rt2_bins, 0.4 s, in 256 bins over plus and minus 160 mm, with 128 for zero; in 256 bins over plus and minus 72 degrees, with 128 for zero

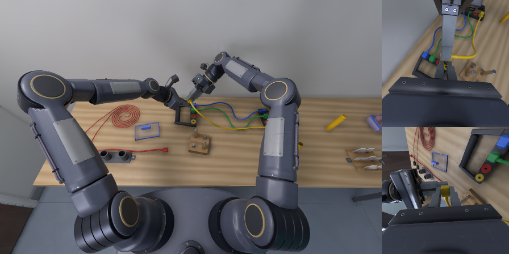R 589 10 207, -30 64 -70, 30 -64 -71, 21. L 576 32 186, 29 -64 -71, -91 -42 0, 6. Base. Camera 45 1 784, 55 1 -84, 1 -100 0

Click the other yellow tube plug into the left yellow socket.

0 127 128 128 128 128 128 255 128 128 128 128 128 128 185 128 128 128
